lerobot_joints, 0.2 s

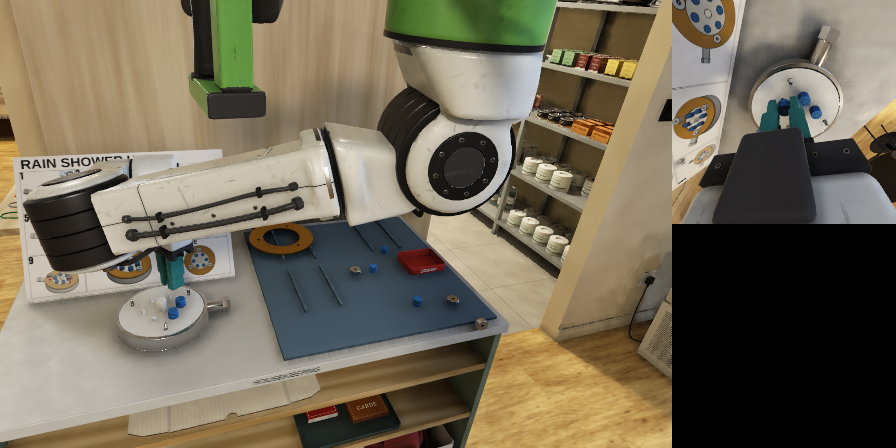R joints -73 75 101 81 -77 -78 50, 776 240 929, -1 -1 -100, -88 -48 1, 17. Torso joints 533. Base. Camera -5 287 1463, 78 -41 -47, -43 -90 7
{"j1.pos": -73.1, "j2.pos": 75.4, "j3.pos": 101.0, "j4.pos": 81.5, "j5.pos": -77.3, "j6.pos": -77.5, "j7.pos": 49.9, "grip.pos": 19, "t1.pos": 532.7, "forward.pos": 0.0, "left.pos": 0.0, "turn_left.pos": 0.0}

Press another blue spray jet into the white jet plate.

{"j1.pos": -73.4, "j2.pos": 75.1, "j3.pos": 101.2, "j4.pos": 80.5, "j5.pos": -76.9, "j6.pos": -77.0, "j7.pos": 51.0, "grip.pos": 9, "t1.pos": 533.2, "forward.pos": 0.0, "left.pos": 0.0, "turn_left.pos": 0.0}
